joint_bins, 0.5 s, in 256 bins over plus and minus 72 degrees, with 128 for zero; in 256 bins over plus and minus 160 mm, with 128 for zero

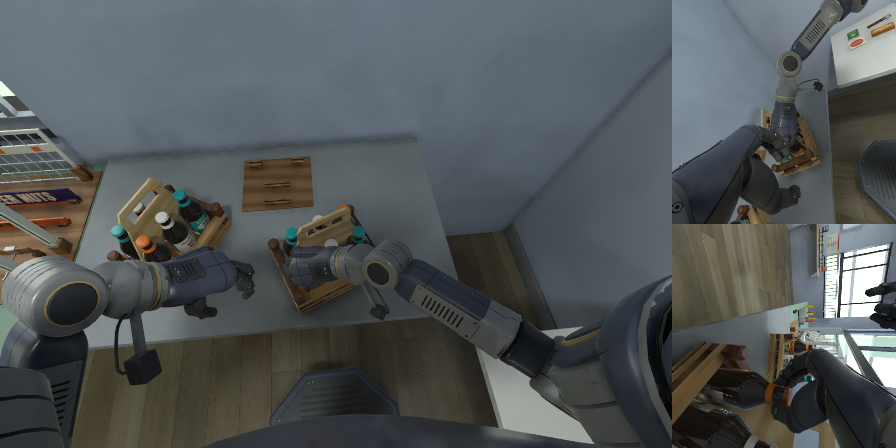R joints 73 24 -120 97 47 -34 -90, 392 35 189, 65 21 -73, -30 95 0, 19, tips 14 28 124, 23 63 125, 6 60 125, -10 43 56, -22 42 51. L joints -61 -31 64 138 55 -90 -34, 272 153 333, 0 0 -100, -53 85 0, 42, tips 15 -18 124, 24 -75 125, 6 -75 125, -10 -41 66, -21 -40 60. Torso joints 831. Base. Head -6 60. Camera 98 -6 855, 49 -5 -87, -10 -99 0

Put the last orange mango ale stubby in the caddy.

128 128 129 129 128 127 129 12 128 126 129 128 130 128 128 129 128 128 128 128 128 128 128 128 128 128 128 128 128 128 112 128 128 128 128 128 128 128 128 128 128 128 128 128 128 128 128 128 128 128 128 128
